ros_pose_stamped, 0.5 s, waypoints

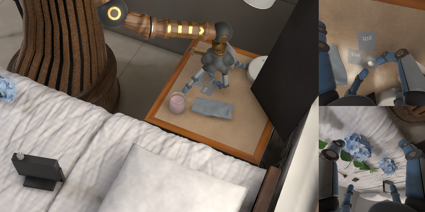R 439 -49 276, 38 20 -91, -4 98 20, 195, tips 0 -110 179, 109 0 179, 0 109 179, -109 0 179. L 6 853 16, 0 -1 -100, -60 -80 1, 35, tips 0 27 163, 146 0 158, 0 -27 163, -143 0 160. Camera 1216 1197 1507, -53 -27 -80, -43 90 -1
right_pose: {position: {x: 0.4393, y: -0.0494, z: 0.2756}, orientation: {x: 0.001, y: 0.976, z: 0.102, w: 0.192}}
right_gripper: {position: 0.1954}
right_thumb: {thumb_x: 0.0000, thumb_y: -0.1096, thumb_z: 0.1789}
right_index: {index_x: 0.1094, index_y: 0.0000, index_z: 0.1790}
right_middle: {middle_x: 0.0000, middle_y: 0.1094, middle_z: 0.1790}
right_ring: {ring_x: -0.1094, ring_y: 0.0000, ring_z: 0.1790}
left_pose: {position: {x: 0.0058, y: 0.8535, z: 0.0158}, orientation: {x: 0.949, y: -0.314, z: 0.000, w: 0.004}}
left_gripper: {position: 0.0348}
left_thumb: {thumb_x: 0.0000, thumb_y: 0.0272, thumb_z: 0.1627}
left_index: {index_x: 0.1457, index_y: -0.0001, index_z: 0.1576}
left_middle: {middle_x: 0.0003, middle_y: -0.0272, middle_z: 0.1632}
left_ring: {ring_x: -0.1433, ring_y: -0.0001, ring_z: 0.1600}

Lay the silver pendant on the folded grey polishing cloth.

right_pose: {position: {x: 0.4396, y: -0.0497, z: 0.2754}, orientation: {x: 0.002, y: 0.976, z: 0.102, w: 0.192}}
left_pose: {position: {x: 0.0063, y: 0.8533, z: -0.0030}, orientation: {x: 0.949, y: -0.314, z: -0.001, w: -0.001}}
left_gripper: {position: 0.0346}
left_thumb: {thumb_x: 0.0000, thumb_y: 0.0266, thumb_z: 0.1627}
left_index: {index_x: 0.1457, index_y: -0.0001, index_z: 0.1575}
left_middle: {middle_x: 0.0003, middle_y: -0.0270, middle_z: 0.1632}
left_ring: {ring_x: -0.1462, ring_y: -0.0001, ring_z: 0.1575}
